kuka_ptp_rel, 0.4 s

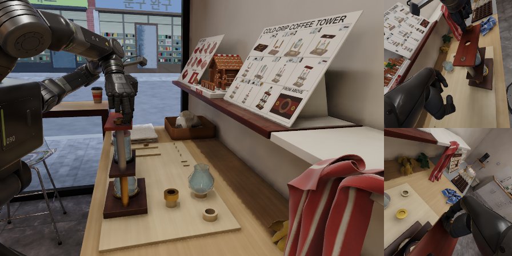R joints 139 3 -108 90 108 -105 134, 440 -16 1092, 1 0 -100, 50 -87 0, 0, tips 15 41 121, 22 48 125, 8 50 125, -10 41 57, -22 42 51. L joints 146 77 -106 126 108 -74 18, 363 253 1093, 0 0 -100, -82 57 0, 11, tips 17 -28 107, 17 -65 108, 7 -43 74, -10 -40 66, -22 -39 59. Torso joints 236. Base. Camera 642 -770 1281, 0 96 -27, 100 1 2

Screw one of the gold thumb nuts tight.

R: PTP_REL {A1 -0.57, A2 7.14, A3 3.82, A4 10.15, A5 -9.48, A6 8.10, A7 -15.54}
R: GRIP(34.4)
R: SET_thumb({thumb_x -2.8, thumb_y -32.3, thumb_z 8.0})
R: SET_index({index_x 6.1, index_y 35.1, index_z 6.5})
R: SET_middle({middle_x 2.8, middle_y 31.8, middle_z 6.8})
R: SET_ring({ring_x -0.2, ring_y -0.9, ring_z 7.7})
R: SET_little({little_x 0.8, little_y -2.7, little_z 7.7})
L: PTP_REL {A1 -0.05, A2 -0.42, A3 -0.02, A4 -0.03, A5 -0.06, A6 0.13, A7 0.31}
L: GRIP(11.4)
